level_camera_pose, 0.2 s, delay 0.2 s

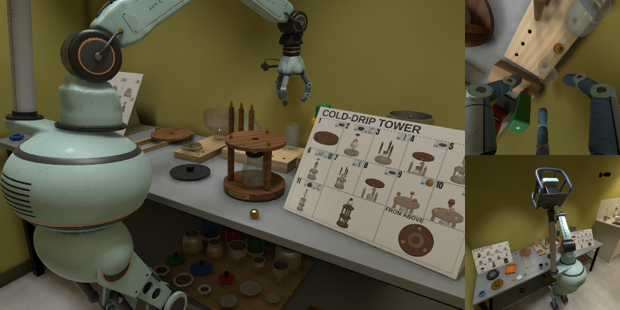R 203 237 1258, 4 100 9, 46 -9 88, 77, tips 0 -46 146, 40 23 146, -40 24 146. Base. Camera 473, 0 34 94, 100 0 0
R551559564504600509546491588077t500500500i500500500m500500500 B500500500

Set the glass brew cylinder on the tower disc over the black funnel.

R554566569505599509554490584077
